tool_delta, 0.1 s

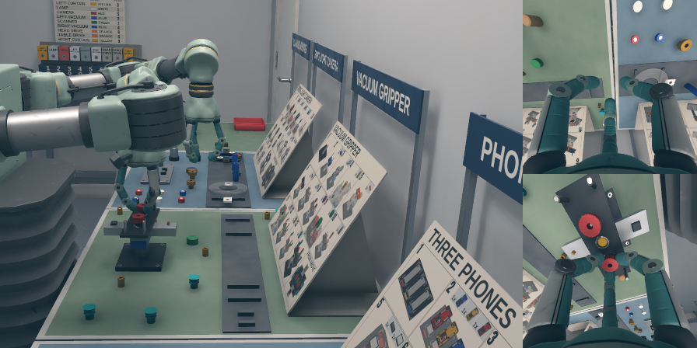R -230 413 1139, 0 100 0, -64 0 77, 20, tips 0 -18 147, 16 9 147, -16 9 146. L -138 374 1405, 0 100 0, -50 0 87, 35, tips 0 25 147, 23 -13 146, -22 -13 146. Base. Camera 523, 1 28 96, 100 -4 0

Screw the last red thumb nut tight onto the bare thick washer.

R500500499500500574485t500512495i487493493m512492493 L500500500500500500501t500500500i500500500m500500500 B500500500
